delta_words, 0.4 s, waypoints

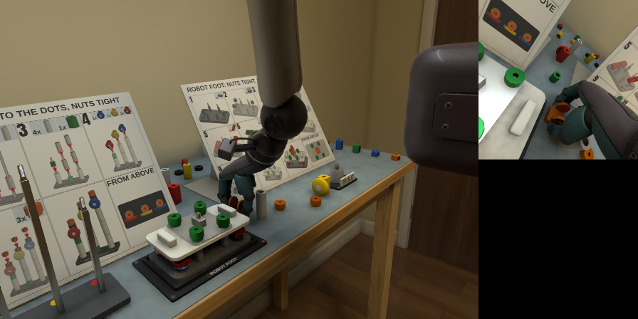R -19 311 595, 0 100 -1, -66 1 75, 26, tips 16 26 124, 23 67 125, 7 67 125, -11 43 56, -22 42 51. Base. Camera 329, -2 31 95, 100 6 0

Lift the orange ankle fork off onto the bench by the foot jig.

R down 2 tipaway 0 close 13t500499500i500501500m500500500r500500500l501500500 B500500500
